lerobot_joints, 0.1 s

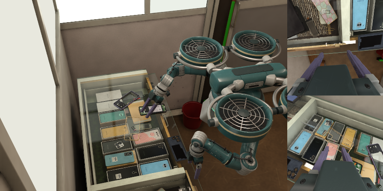R joints 74 38 -63 102 57 -80 39, 480 -114 104, 58 20 -79, 32 -95 0, 43. L joints 73 61 -58 105 86 -109 41, 330 278 77, 0 0 -100, 0 -100 0, 80. Torso joints 520. Camera 737 997 1305, -16 -71 -68, -98 22 0
{"right_j1.pos": 74.0, "right_j2.pos": 37.8, "right_j3.pos": -62.6, "right_j4.pos": 102.0, "right_j5.pos": 56.6, "right_j6.pos": -79.8, "right_j7.pos": 38.8, "right_grip.pos": 54, "left_j1.pos": 73.5, "left_j2.pos": 60.5, "left_j3.pos": -57.7, "left_j4.pos": 104.7, "left_j5.pos": 86.4, "left_j6.pos": -109.1, "left_j7.pos": 41.2, "left_grip.pos": 100, "t1.pos": 519.7}

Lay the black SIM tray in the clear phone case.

{"done": true}
